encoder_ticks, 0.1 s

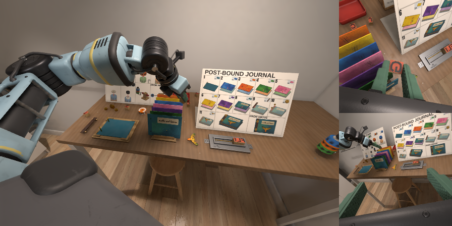R joints 31 49 63 143 -60 87 13, 296 -319 319, 62 73 -28, 71 -68 -21, 110. L joints 129 52 -88 112 -102 72 43, 570 203 203, 53 -19 -83, -35 -94 -1, 23. Torso joints 405. Base. Head 30 40. Camera 188 43 462, 67 38 -64, 50 -87 0
2396,2608,2763,3675,1366,3037,2191,110,3517,2637,1043,3324,890,2869,2538,23,405,0,0,2048,2389,2501

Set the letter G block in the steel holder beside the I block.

2396,2608,2763,3675,1367,3037,2191,110,3493,2553,1066,3259,931,2830,2423,0,405,0,0,2048,2389,2501
